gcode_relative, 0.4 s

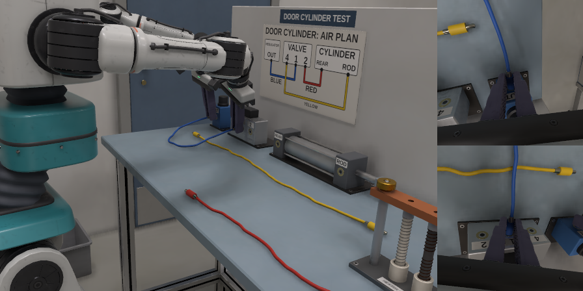R 649 36 51, 29 28 -92, 13 94 33, 13. L 673 205 52, 25 10 -96, 14 98 14, 14. Base. Camera -211 -951 404, 59 75 -30, 79 -62 3

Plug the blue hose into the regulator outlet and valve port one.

T1 G91 G1 X1.3 Y-0.8 Z0.0 A0.0 B0.0 C0.0 S34.5
T2 G91 G1 X1.1 Y0.1 Z1.0 A0.0 B0.0 C0.0 S34.5
M100 (base) -0.4 0.0 0.0
